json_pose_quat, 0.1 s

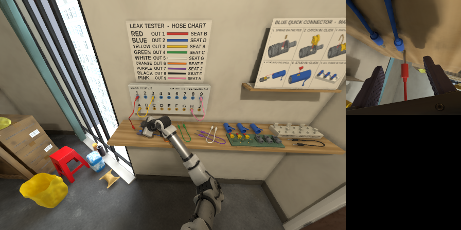R 840 166 895, 50 67 -54, -85 26 -47, 60. Base. Camera 259 -5 1366, 84 -5 -54, -6 -100 0
{"arm": {"position": [0.840, 0.166, 0.895], "rotation": [0.472, -0.603, 0.638, 0.081], "gripper": 0.060}, "base": [0.000, 0.000, 0.000]}

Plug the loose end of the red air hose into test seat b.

{"arm": {"position": [0.849, 0.178, 0.898], "rotation": [0.414, -0.631, 0.649, 0.093], "gripper": 0.036}}
